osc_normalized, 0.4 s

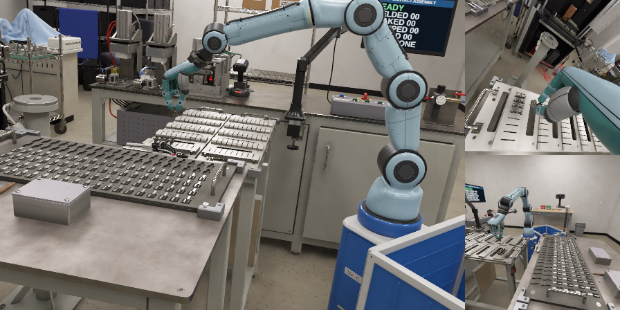R 763 534 937, 1 -2 -100, 87 50 0, 0, tips 19 44 148, 19 69 148, 8 53 75, -12 51 67, -26 49 61. Camera -504 1210 1268, 76 -56 -32, -56 -82 9

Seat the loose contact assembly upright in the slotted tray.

[0.418, -0.119, -0.173, -0.005, 0.003, 0.241, 1.00, 0.000, 0.000, 0.000, 0.000, 0.000, 0.000, 0.000, 0.000, 0.000, 0.000, 0.000, 0.000, 0.000, 0.000, 0.000]
